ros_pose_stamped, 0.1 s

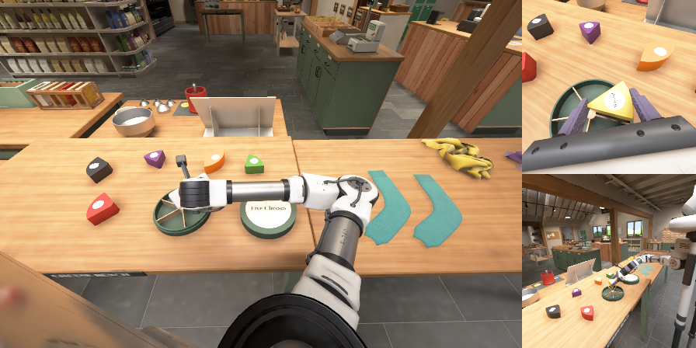R 552 397 88, 45 60 -66, 86 -49 13, 71. Base. Head 21 45. Camera 246 29 573, 66 25 -71, 36 -93 0
pose: {position: {x: 0.5518, y: 0.3971, z: 0.0884}, orientation: {x: -0.775, y: -0.479, z: -0.384, w: 0.153}}
gripper: {position: 0.0714}
base: {forward: 0.0000, left: 0.0000, turn_left: 0.000}
head: {pan: 0.366, tilt: 0.786}

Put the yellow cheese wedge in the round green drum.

pose: {position: {x: 0.5531, y: 0.3966, z: 0.0873}, orientation: {x: -0.775, y: -0.479, z: -0.384, w: 0.152}}
gripper: {position: 0.0630}
